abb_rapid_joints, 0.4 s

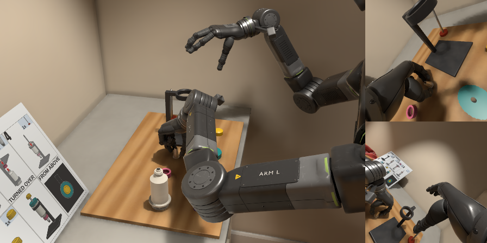R joints 46 38 3 111 72 -77 -11, 537 -246 282, 45 37 -82, 63 52 58, 96, tips 15 -12 123, 21 106 124, 4 106 125, -13 107 122, -28 104 102. L joints 72 6 -73 81 36 -74 50, 565 -83 39, 0 0 -100, -94 35 0, 25, tips 15 -27 124, 24 -67 126, 7 -67 125, -10 -40 66, -21 -39 60. Torso joints 226. Base. Camera 154 815 700, 35 -80 -49, -92 -40 -1
T_ROB_R: MoveAbsJ [45.8,37.5,3.1,111.2,72.3,-76.5,-11.0], vmax, fine, tool0;
T_ROB_R: g_MoveTo 96.0;
T_ROB_R: Set_thumb [15.0,-12.0,123.1];
T_ROB_R: Set_index [21.1,105.7,124.2];
T_ROB_R: Set_middle [4.0,106.3,125.3];
T_ROB_R: Set_ring [-12.5,106.7,121.6];
T_ROB_R: Set_little [-28.1,104.4,102.2];
T_ROB_L: MoveAbsJ [72.4,6.4,-72.6,80.5,36.2,-74.4,49.7], vmax, fine, tool0;
T_ROB_L: g_MoveTo 24.9;
T_ROB_L: Set_thumb [15.1,-27.0,124.2];
T_ROB_L: Set_index [23.7,-66.7,125.5];
T_ROB_L: Set_middle [6.5,-67.1,125.1];
T_ROB_L: Set_ring [-9.9,-39.9,66.0];
T_ROB_L: Set_little [-21.4,-39.2,59.7];
Set_torso [225.8];
Set_base [0.0,0.0,0.0];

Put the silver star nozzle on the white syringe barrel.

T_ROB_R: Set_thumb [14.9,-12.0,123.1];
T_ROB_L: MoveAbsJ [72.1,6.5,-72.7,80.4,36.0,-74.1,49.7], vmax, fine, tool0;
T_ROB_L: g_MoveTo 18.8;
T_ROB_L: Set_thumb [15.1,-32.0,124.2];
T_ROB_L: Set_index [23.7,-60.7,125.5];
T_ROB_L: Set_middle [6.5,-62.1,125.1];
T_ROB_L: Set_ring [-10.2,-40.0,66.3];
T_ROB_L: Set_little [-21.0,-38.4,59.7];
Set_base [-0.1,-0.2,0.0];
